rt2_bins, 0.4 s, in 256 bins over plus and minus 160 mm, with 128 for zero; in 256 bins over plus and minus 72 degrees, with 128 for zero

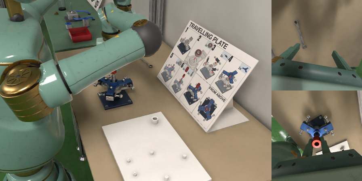R 387 70 139, 0 0 -100, 95 -31 0, 25. L 553 361 140, 0 0 -100, -95 32 0, 110. Base. Camera 107 -796 640, 33 76 -56, 92 -40 0

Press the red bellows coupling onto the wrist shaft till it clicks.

0 128 128 126 128 128 128 255 128 128 128 128 128 128 0 128 128 128
